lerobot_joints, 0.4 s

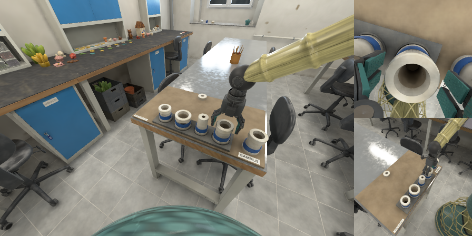R joints 158 31 21 129 -49 -50 74, 556 -216 979, 1 0 -100, -46 -89 -1, 95. Torso joints 546. Base. Camera 134 1 1402, 74 1 -67, 2 -100 0
{"j1.pos": 157.9, "j2.pos": 30.8, "j3.pos": 20.8, "j4.pos": 129.0, "j5.pos": -49.1, "j6.pos": -49.6, "j7.pos": 74.3, "grip.pos": 85, "t1.pos": 546.2, "forward.pos": 0.0, "left.pos": 0.0, "turn_left.pos": 0.0}

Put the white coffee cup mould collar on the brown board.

{"j1.pos": 157.9, "j2.pos": 30.9, "j3.pos": 20.8, "j4.pos": 128.8, "j5.pos": -49.0, "j6.pos": -49.7, "j7.pos": 74.1, "grip.pos": 56, "t1.pos": 546.2, "forward.pos": 0.3, "left.pos": 0.0, "turn_left.pos": 0.0}
